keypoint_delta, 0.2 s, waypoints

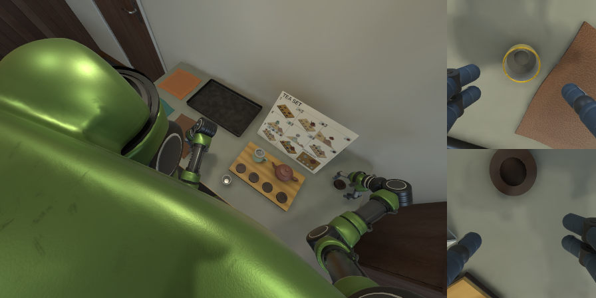R 613 807 156, -1 100 0, 37 0 -93, 78, tips 0 -48 145, 12 47 147, -12 47 147. L -144 784 375, 0 100 0, -96 0 28, 79, tips 0 48 145, 12 -47 147, -12 -47 147. Base. Head 37 65. Camera 892, 0 91 42, 100 0 0

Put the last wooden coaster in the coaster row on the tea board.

R538514522506499507499499495t500500500i500500500 L499500500496500501505500499t500500500i500500500m500500500 B500500500
